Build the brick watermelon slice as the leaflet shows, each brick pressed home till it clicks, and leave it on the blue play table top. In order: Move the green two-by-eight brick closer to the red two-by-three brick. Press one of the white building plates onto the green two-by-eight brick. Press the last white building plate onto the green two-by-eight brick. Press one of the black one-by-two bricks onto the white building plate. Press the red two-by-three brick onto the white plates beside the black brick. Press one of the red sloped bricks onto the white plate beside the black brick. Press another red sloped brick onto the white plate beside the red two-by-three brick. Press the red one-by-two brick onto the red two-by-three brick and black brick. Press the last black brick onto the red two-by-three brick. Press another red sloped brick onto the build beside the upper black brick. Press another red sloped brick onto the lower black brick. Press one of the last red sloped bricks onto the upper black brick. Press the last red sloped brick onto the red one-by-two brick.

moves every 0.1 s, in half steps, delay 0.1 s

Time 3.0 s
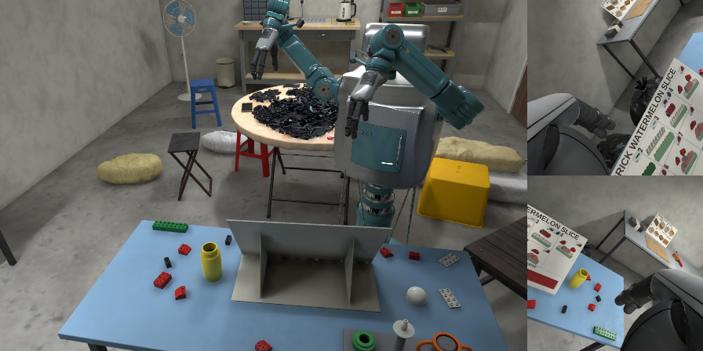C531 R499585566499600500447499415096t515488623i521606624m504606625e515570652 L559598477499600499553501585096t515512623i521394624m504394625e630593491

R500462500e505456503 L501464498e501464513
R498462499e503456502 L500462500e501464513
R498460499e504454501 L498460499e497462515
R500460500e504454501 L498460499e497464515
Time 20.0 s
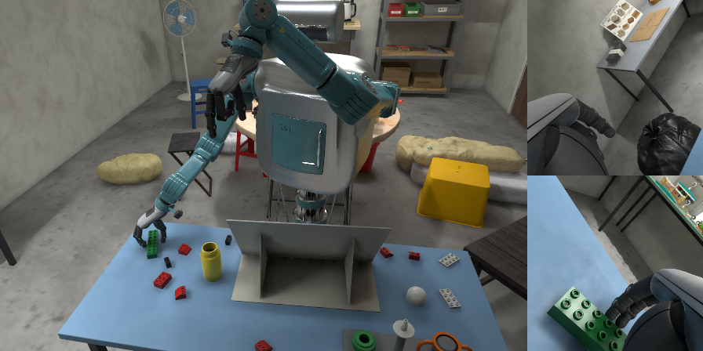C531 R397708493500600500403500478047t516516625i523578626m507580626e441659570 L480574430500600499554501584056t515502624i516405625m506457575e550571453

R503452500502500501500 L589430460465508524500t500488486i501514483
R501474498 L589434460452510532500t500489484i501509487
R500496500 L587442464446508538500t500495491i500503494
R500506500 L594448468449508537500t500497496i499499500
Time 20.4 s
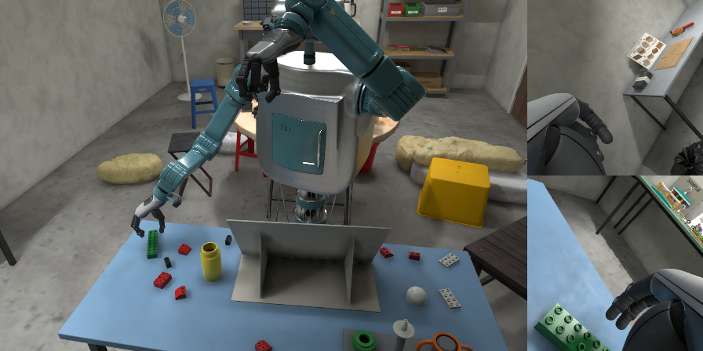C531 R397698493500600500403500478048t515515625i523578625m506578625e439658570 L497559420483596476556530578032t516487612i516422609m506457575e573569446

L604452471456510535500t500496498i500503499m500500499
L616460475465510529500t500498498i500501500
L623470482477510518500t500497499i500503499
L625482490490512507500t501492497i501507498m500500497
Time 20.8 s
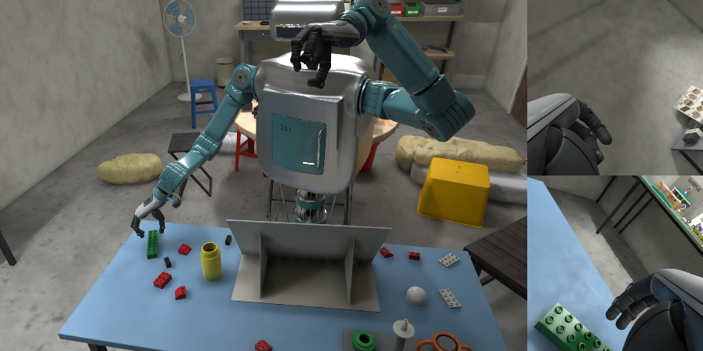C531 R398699493500600500403500478048t515515625i523578625m506578625e439658570 L522547412456573447547569556027t516483607i516424607m506457574e607583445

L626492499498512503500t500500499i500499500m500500501
L626498506502512501500t500502500m500500501
L624500512501512498500
L623500516501512498500
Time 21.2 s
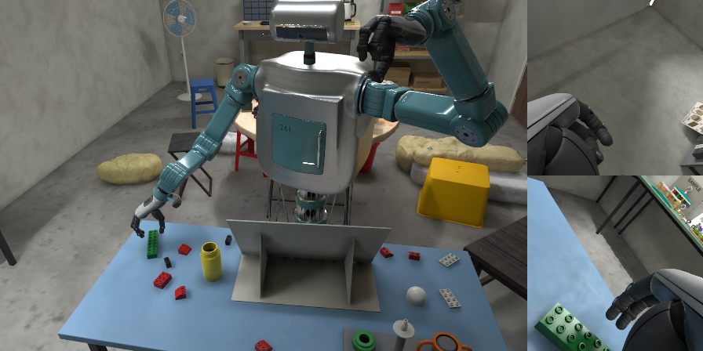C531 R397699493500600500403500478048t515515625i523578625m506578625e439658570 L546545412450570449549571550025t516481606i516425607m506457574e624588452

L622502518503514500500
L621502522502514501500
L621500527500514500500
L618502530501514498500e560490594
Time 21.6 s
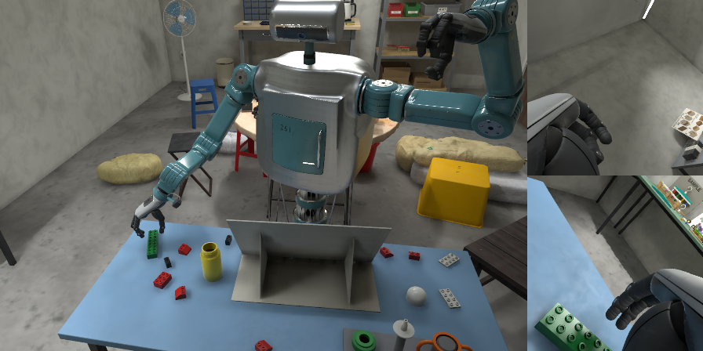C531 R397699493500600500403500478048t515515625i523578625m506578625e439658570 L572546417445570454554571545027t516482607i516424607m506457574e643590469

L617510532501514498500e544500580
L615526528500514500500e533510570
Re494496501 L610548524500514500500
L597572522501514498500
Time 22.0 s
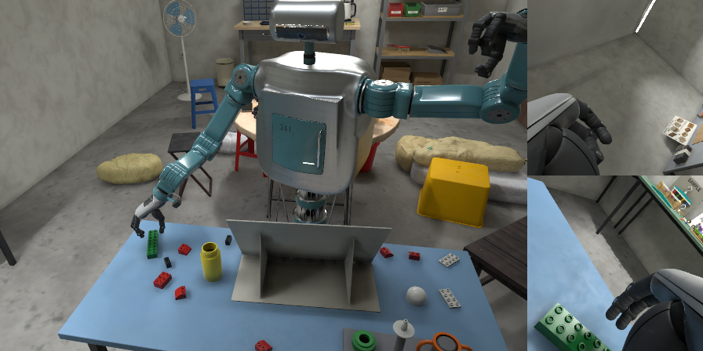C531 R397699493500600500403500478048t515515625i523578625m506578625e439658570 L597548423441570459558571539027t516482607i516423607m506457574e654590488

L581590521501514498500
L567602516501514498500
L554610511501514498500
L543616508501514498500e503552524
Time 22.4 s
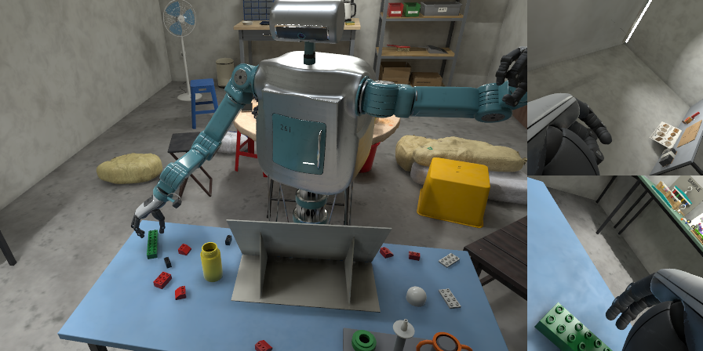C531 R398699493500600500403500478048t515515625i523578625m506578625e439657571 L616566428437570465562572533027t516482607i516423607m506457574e659597502

Re500500500 L533622509502514497500e495562514
L523624506502514497500e492562511
L515624503502514497500e492548511
L507624497505512489500
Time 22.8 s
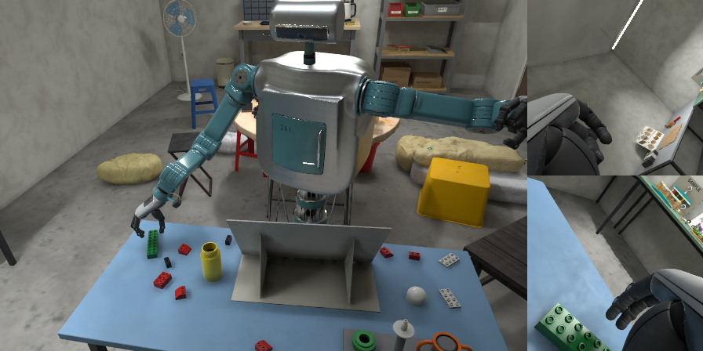C531 R397699493500600500403500478048t515515625i523578625m506578625e439657571 L623592430434570472565571526027t516482607i516423607m506457574e658610507

L500622493508512481500
L499622494511512471500
L498622496512512462500
L494622498512512455500
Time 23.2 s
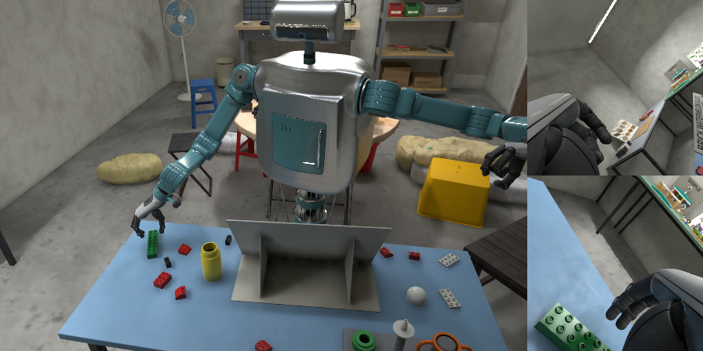C531 R397699493500600500403500478048t515515625i523578625m506578625e439657570 L624619429441579482575562523027t516482607i516423607m506457574e657613507

L492620497512510452500
L492620497510510451500
L494622498509510453500
L496624499508510457500
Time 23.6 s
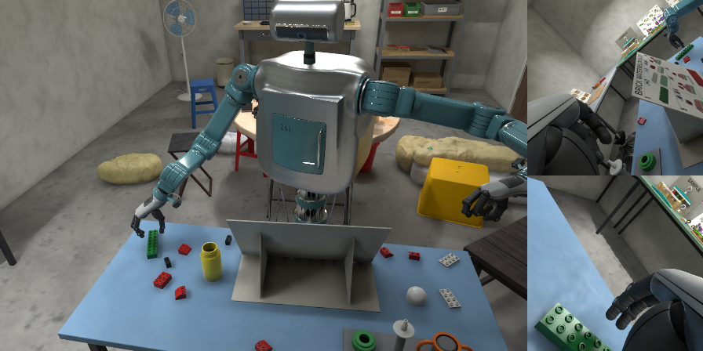C531 R397699493500600500403500478048t515515625i523578625m506578625e439657570 L624647429470595493593531520027t516482607i516423607m506457574e658610504

L497624500507510463500
L500626500504508473500
L502626501502508484500
L503608502500506493500
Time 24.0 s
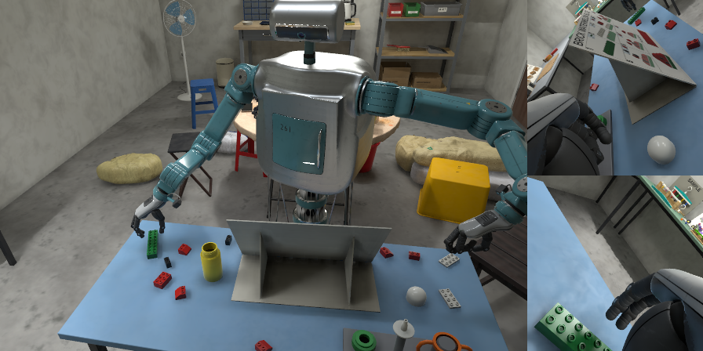C531 R397699493500600500403500478048t515515625i523578625m506578625e439657570 L624674430496600500599504514027t516482607i516423607m506457574e657607497

L503576500500504497500
L501554498498504499500
L500546497e484482454
L500538497e482468450
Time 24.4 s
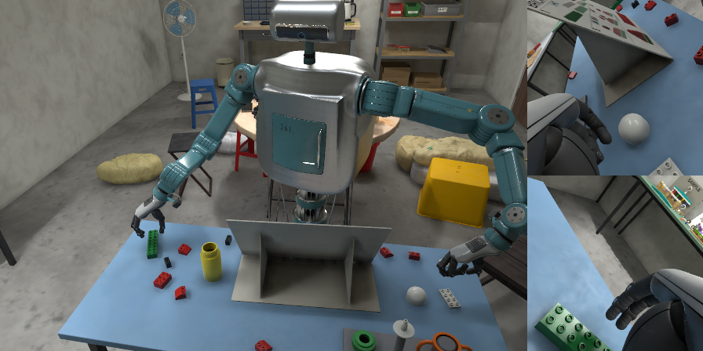C531 R398699493500600500403500478048t515515625i523578625m506578625e439657570 L625693430500600501600500510027t516482607i516423607m506457574e654608488

L500528500e483474458
L500514500
hold
hold
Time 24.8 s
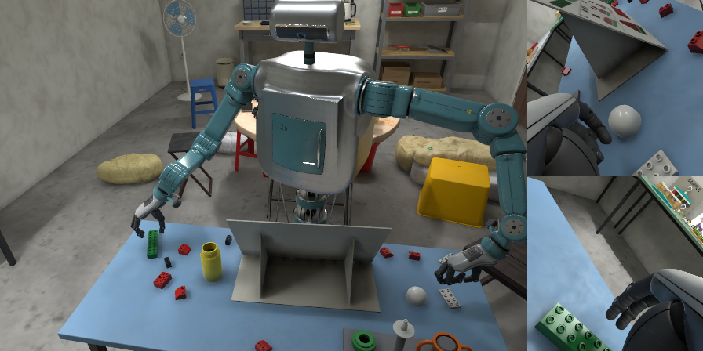C531 R397699493500600500403500478048t515515625i523578625m506578625e439657570 L625699429500600500600500510027t516482607i516423607m506457574e650603480

hold
B500499501
B503495509
B508486523
R498502499 B514476539
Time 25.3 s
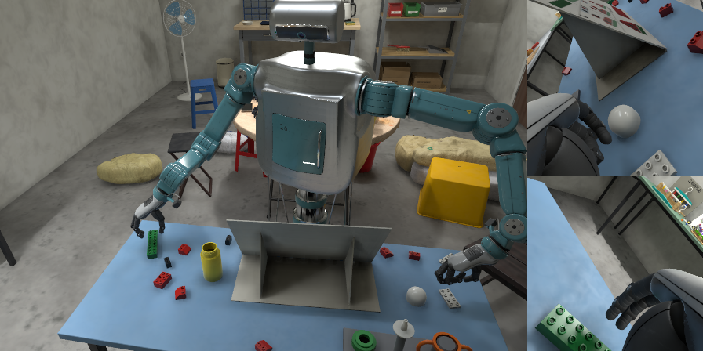C531 R398699492500600500403500477048t515515625i523578625m506578625e438657570 L626699430500600500599500511027t516482607i516423607m506457574e650603481

B518468553
B522463562
B524460565
B523461565
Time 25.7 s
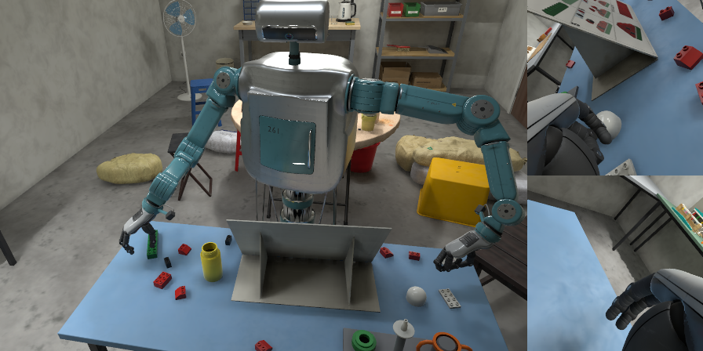C531 R394699471500600500407500462048t515515625i523578625m506578625e422657554 L629699445500600500597500526027t516482607i516423607m506457574e646603499

B521464560
B518470550
B513478537
B507488522
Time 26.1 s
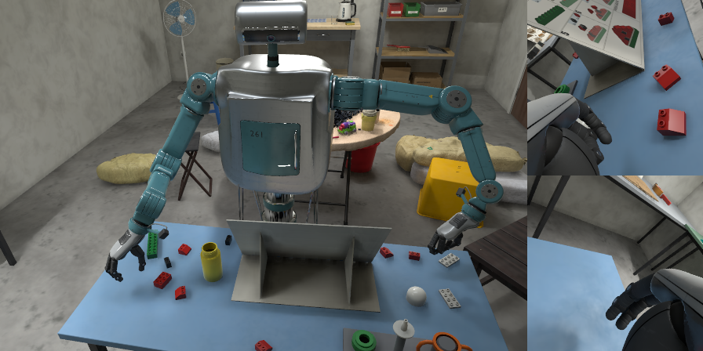C531 R394699445500600500416500446048t515515625i523578625m506578625e407657532 L629699463500600500590500543027t516482607i516423607m506457574e636603519

hold
hold
hold
hold
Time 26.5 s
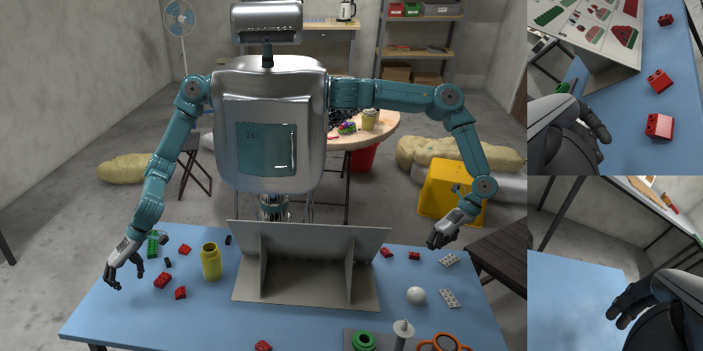C531 R395699440500600500418500443048t515515625i523578625m506578625e404657527 L630699466500600500589500547027t516482607i516423607m506457574e634603523

hold
hold
hold
L498484499500492500500
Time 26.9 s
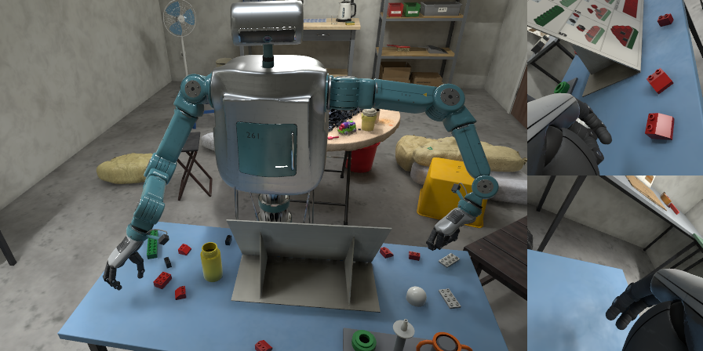C531 R395699440500600500418500443048t515515625i523578625m506578625e404657527 L630699466500600500589500546027t516482607i516423607m506457574e635603522

L498464499500482500500
L502432501500464500500
L504402501500448500500
L506390499500436500500
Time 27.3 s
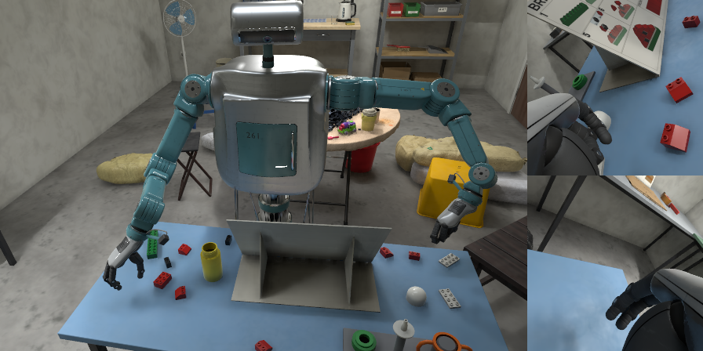C531 R395699440500600500418500443048t515515625i523578625m506578625e404657527 L630688466500600500578500563027t516482607i516423607m506457574e635602533

L505392493500432500500
L505398489499430502500
L512406484499430502500
L524424473499432502500
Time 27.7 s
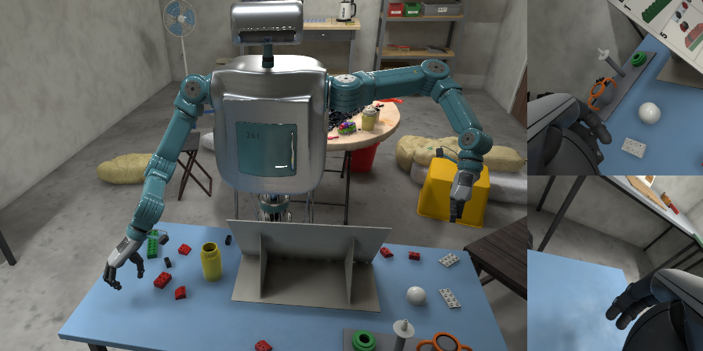C531 R395699440500600500418500443048t515515625i523578625m506578625e404657527 L631665465501600500538500593027t516482607i516423607m506457574e633591550

L535442458499432502500e496442482
L545466446499430502500e502458460
L551484438499430502500e507478446
L550496433500432500500e512508435
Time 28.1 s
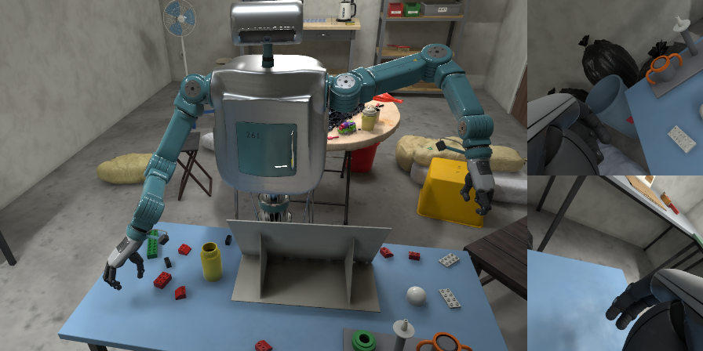C531 R395699440500600500418500443048t515515625i523578625m506578625e404657527 L640655456500600500488500599027t516482607i516423607m506457574e632579547

L543502430500430500500
L518516434500428500500
L492534443500428500500
L472556456498430499500
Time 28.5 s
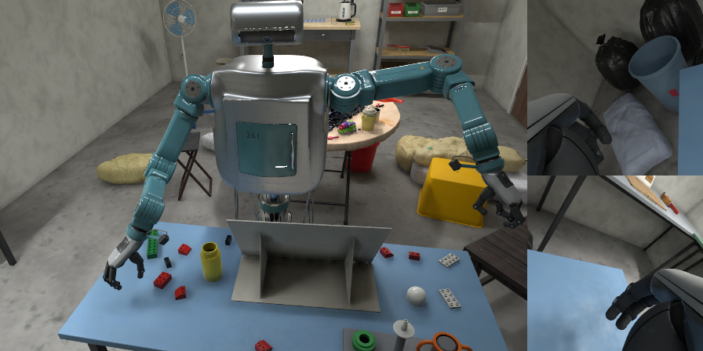C531 R395699440500600500418500443048t515515625i523578625m506578625e404657527 L645658440499600500436499577027t516482607i516423607m506457574e635586528

L465574470500430497500
L461584479501430498500
L457588484501430498500
L452596485501430498500
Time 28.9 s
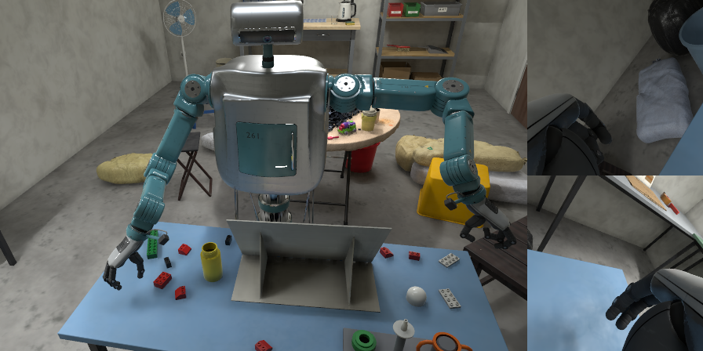C531 R395699440500600500418500443048t515515625i523578625m506578625e404657527 L638672435499600500409500541027t516482607i516423607m506457574e633596515

L449600486501432498500
L453594486501442498500
L461582489501456498500e452558439
L477558494500476500500
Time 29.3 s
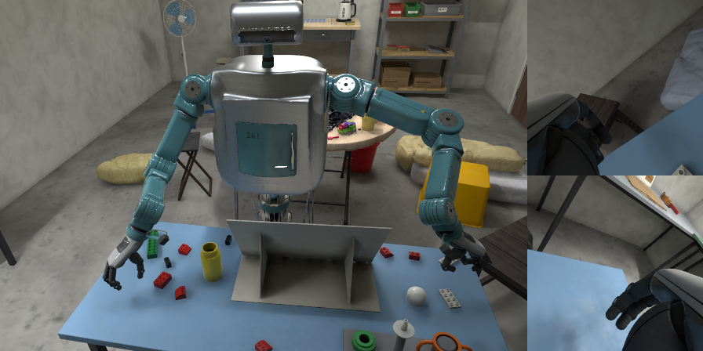C531 R395699440500600500418500443048t515515625i523578625m506578625e404657527 L628692432500600500400500496027t516482607i516423607m506457574e625613496

L491532496
L500514500500498500500
L500504500
hold
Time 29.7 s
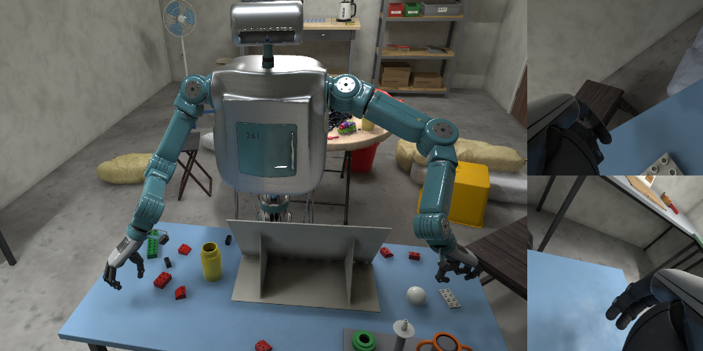C531 R395699440500600500418500443048t515515625i523578625m506578625e404657527 L626699431500600500401500489027t516482607i516423607m506457574e620618491

hold
L498510499
L497522498
L495536497
L495544497
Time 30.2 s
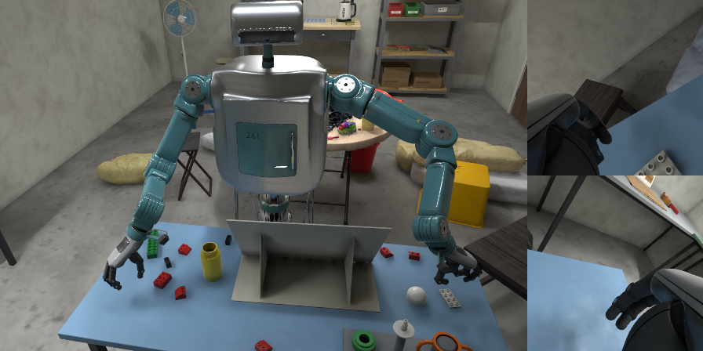C531 R395699440500600500418500443048t515515625i523578625m506578625e404657527 L626701431500600500401500489027t516482607i516423607m506457574e619619491

L497550498498502499500
L498550499
L498544499
L498534499
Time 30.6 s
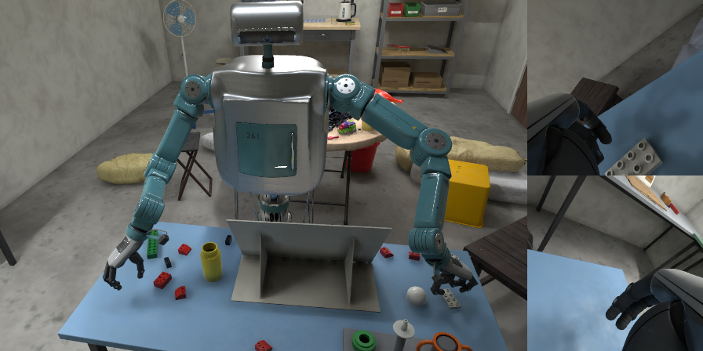C531 R395699440500600500418500443048t515515625i523578625m506578625e404657527 L625711431500600500401500490027t516482607i516423607m506457574e615625488

L498520499500500500500
L500510500
L500504500
hold
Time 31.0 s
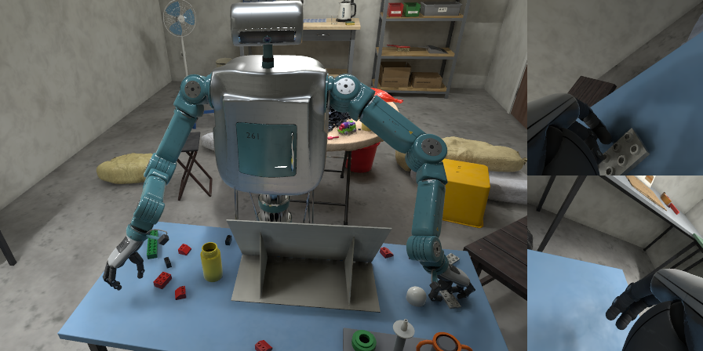C531 R395699440500600500418500443048t515515625i523578625m506578625e404657527 L625716430501600500401500490027t516482607i516424607m506457574e612628487

Lt501497500i500502501
Lt501495500i500505501
hold
Li500505500
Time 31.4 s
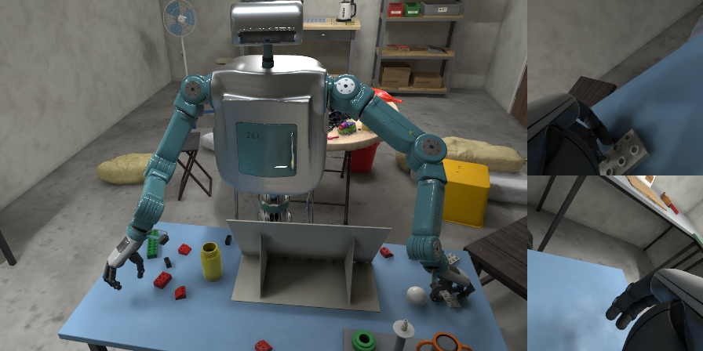C531 R395699440500600500418500443048t515515625i523578625m506578625e404657527 L625716430501600500401501490023t516479607i516426607m506457574e612628487

Li500505500
Lt500499500i500505500
Lt500504500i501505500
Li501504500
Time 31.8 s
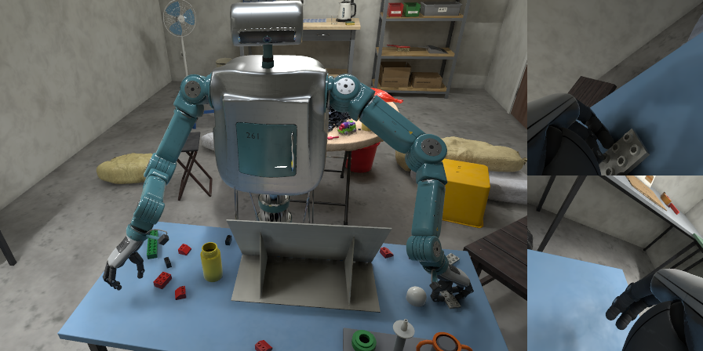C531 R395699440500600500418500443048t515515625i523578625m506578625e404657527 L625716430501600500401501490018t517477606i517432607m506457574e612628487

Lt500501500i500500501
Lt500496500i500501500m500500499
Lt500493499i500503499m500500497
Lt501492498i501506498
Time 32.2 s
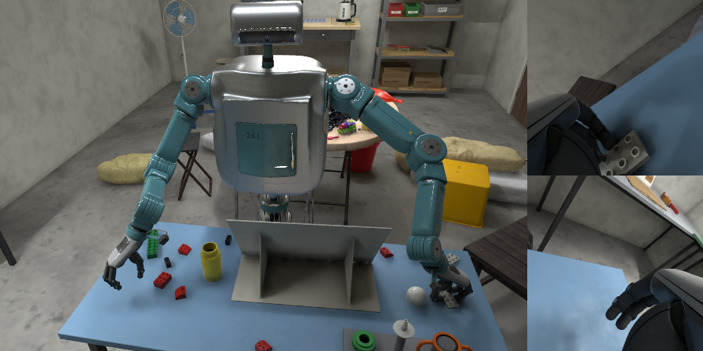C531 R395699440500600500418500443048t515515625i523578625m506578625e404657527 L625716430501600500401501490017t516478606i518434607m506457574e612628487

Lm500500497
Lt501493498i501507497m500500497
Li501507498m500500497
L502500501m500500497
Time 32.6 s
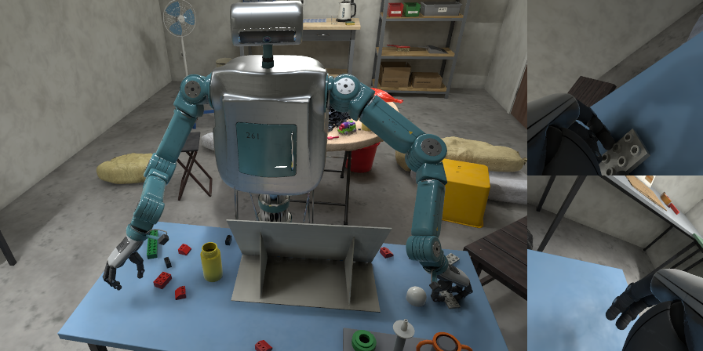C531 R395699440500600500418500443048t515515625i523578625m506578625e404657527 L625716430501600500401500490015t517475606i518433607m506457569e612628487

L502496501
L500490500m500500497
L498482499
L497474500i501508497m500500497
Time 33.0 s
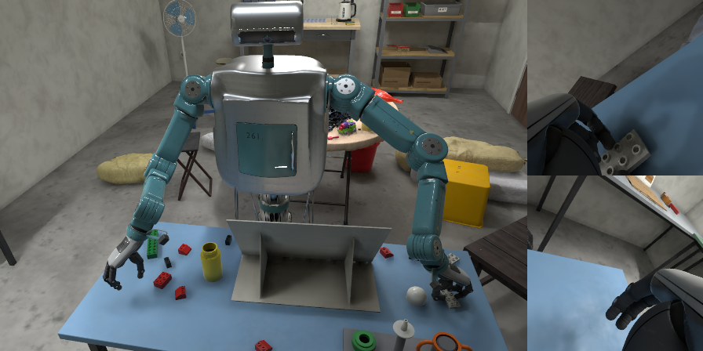C531 R395699440500600500418500443048t515515625i523578625m506578625e404657527 L625715430501600500401501490015t517475607i518433608m506457566e613627488

L499472502
L500478500
L500484497m500499499
hold
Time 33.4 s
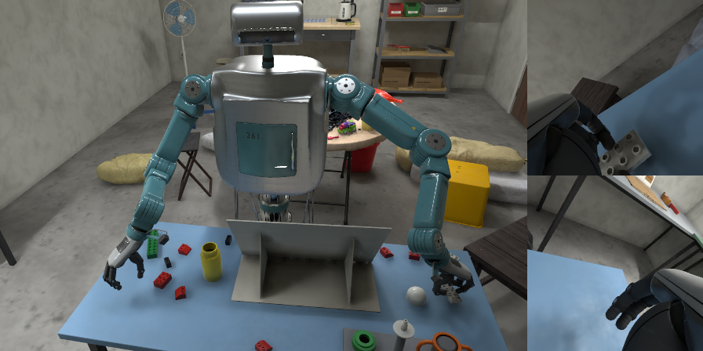C531 R395699440500600500418500443048t515515625i523578625m506578625e404657527 L624710430500600500401500490015t517475607i517433608m506457564e615625489

hold
hold
L500484500500504500500
L500462500500508500500
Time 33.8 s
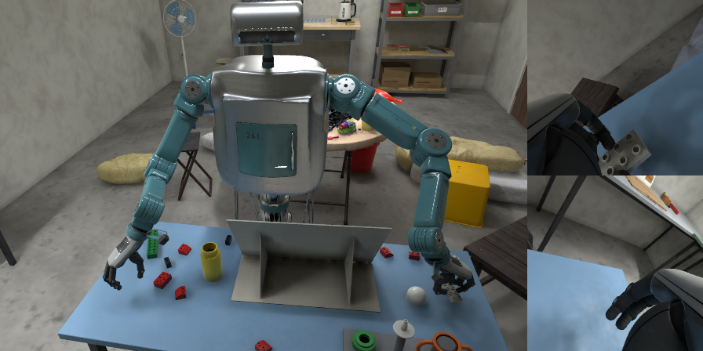C531 R395699440500600500418500443048t515515625i523578625m506578625e404657527 L624709430500600500401500490016t517475607i517433608m506456563e616624489

L502428501500514500500e532454518
L503400502500520500500e541438529
L502384501502526501500
L499378502502530501500
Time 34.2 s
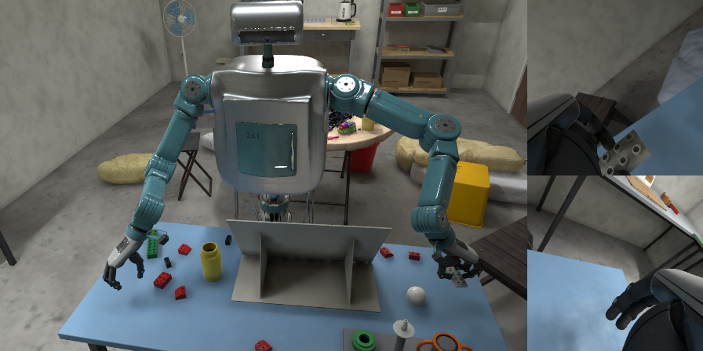C531 R395699440500600500418500443048t515515625i523578625m506578625e404657527 L625691430501600499400501502016t518475607i517433608m506456563e622615493

L494376501500532500500
L489378505500532500500t499494497i502509496m500499499
L483380507502534501500
L474384506502534501500
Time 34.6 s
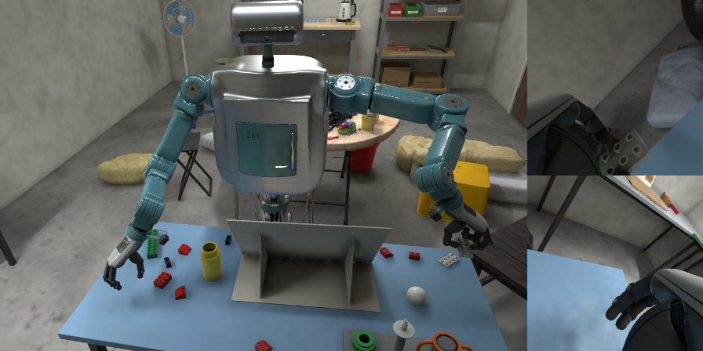C531 R395699440500600500418500443048t515515625i523578625m506578625e404657527 L623664431501600499404501526016t517475607i518433608m506455563e629604502

L457392509502536501500
L437402512502538501500
L417418517500540500500
L401436523500540500500
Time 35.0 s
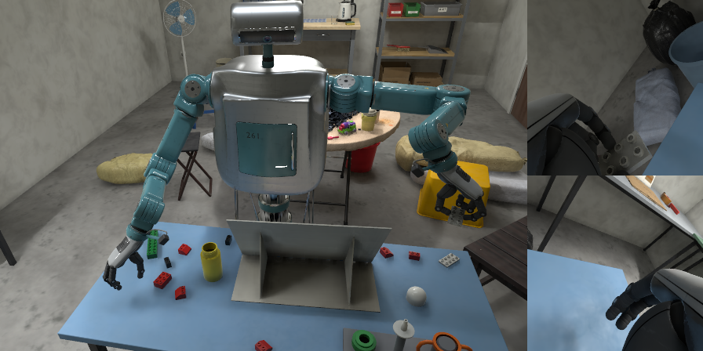C531 R395699440500600500418500443048t515515625i523578625m506578625e404657527 L612642433500600499415501552016t517475607i518433608m506455562e632597508

L391454526502542501500
L385468527502542501500
L380482527502542501500e482506453
L379492529502544501500
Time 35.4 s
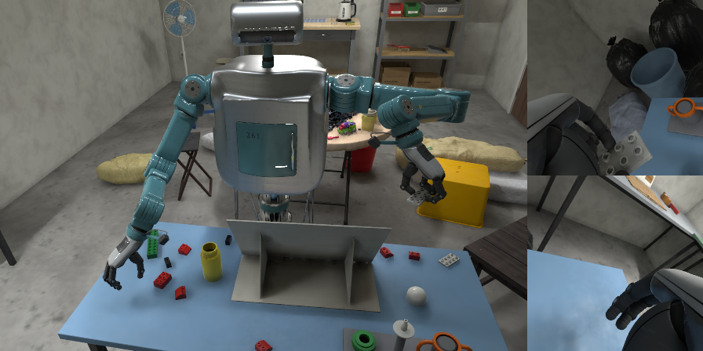C531 R395699440500600500418500443048t515515625i523578625m506578625e404657527 L589632439501600499435501576016t517475607i518433608m506455562e630597504

L376496530502544501500
L373502530502544501500
L377502528502546501500
L379500525502546501500e444504426
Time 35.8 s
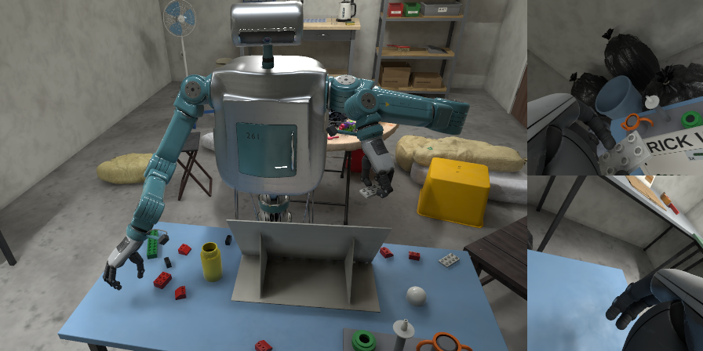C531 R395699440500600500418500443048t515515625i523578625m506578625e404658527 L562632446501600499463501593016t517475607i518433608m506455562e623600490

L394498521502540501500e446484437
L439500513502522501500e468482465
L482500504
L500500500
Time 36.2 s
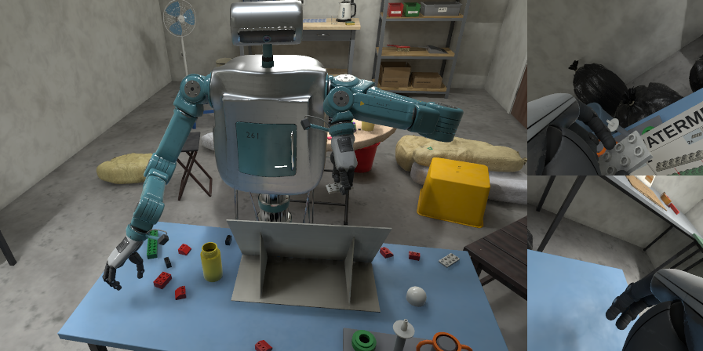C531 R395699440500600500418500443048t515515625i523578625m506578625e404657527 L544632450501600500485500599016t517475607i518433608m506455562e612599477

L501500498500500503500
hold
hold
hold
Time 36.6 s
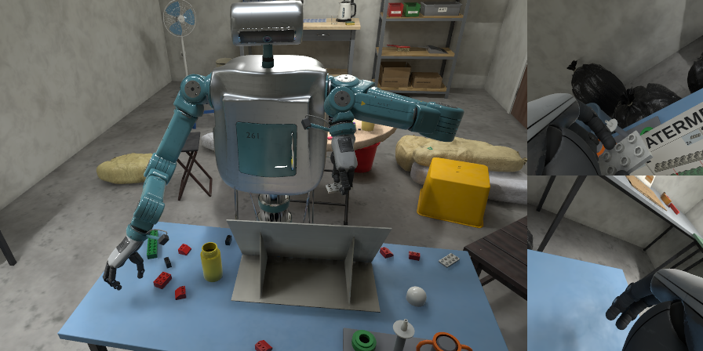C531 R395699440500600500418500443048t515515625i523578625m506578625e404657527 L544632449500600500485500599016t517475607i518433608m506455562e613599477

B500492500
B500478499
B500463499
B500452498
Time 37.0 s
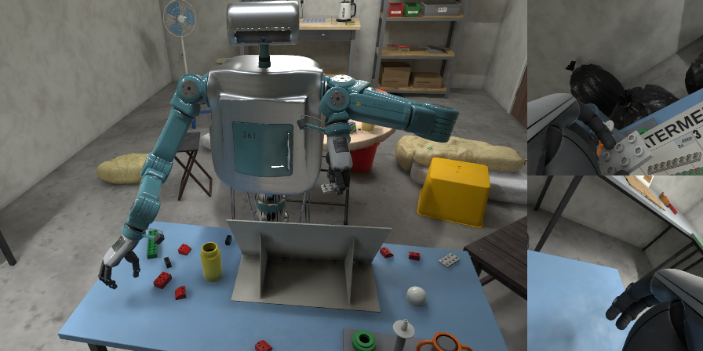C531 R389699441499600500418499443048t515515625i523578625m506578625e400657528 L539632450499600500486500599016t517475607i518433608m506455562e609599478

B500446498
B499446499
B499451499
B500462499
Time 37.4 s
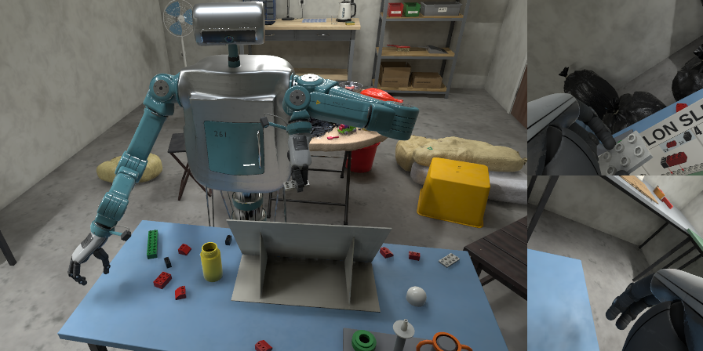C531 R365699446500600500418500443048t515515625i523578625m506578625e378657532 L514632454500600500486500599016t517475607i518433608m506455562e586599481

B500476499
B500490500
L507502500500500500500
L504500501
